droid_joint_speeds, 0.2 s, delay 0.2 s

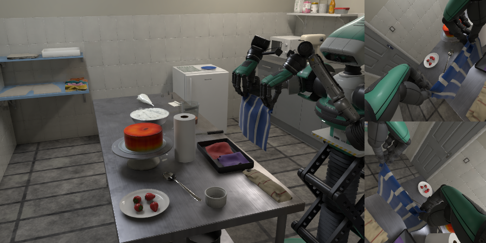R joints 80 30 -37 106 61 -108 33, 481 -96 1253, 2 1 -100, 93 37 2, 0, tips 14 37 125, 20 49 125, 4 50 125, -13 47 122, -27 49 109. L joints 82 27 -40 105 60 -108 36, 482 78 1254, 1 0 -100, -94 35 -2, 0, tips 15 -37 125, 21 -49 125, 3 -47 126, -12 -47 122, -28 -49 109. Torso joints 319. Base. Camera 1156 1021 1594, -32 -89 -34, -94 34 -1

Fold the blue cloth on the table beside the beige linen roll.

[0.03, -0.10, 0.12, 0.00, -0.08, -0.12, -0.04, 1.00, 0.000, 0.000, 0.000, 0.000, 0.000, 0.000, 0.000, 0.000, 0.000, 0.000, 0.000, 0.000, 0.000, 0.000, 0.000, 0.02, -0.13, 0.14, -0.04, -0.08, -0.15, -0.05, 1.00, 0.000, 0.000, 0.000, 0.000, 0.000, 0.000, 0.000, 0.000, 0.000, 0.000, 0.000, 0.000, 0.000, 0.000, 0.000, -0.094, 0.000, 0.000, 0.00]
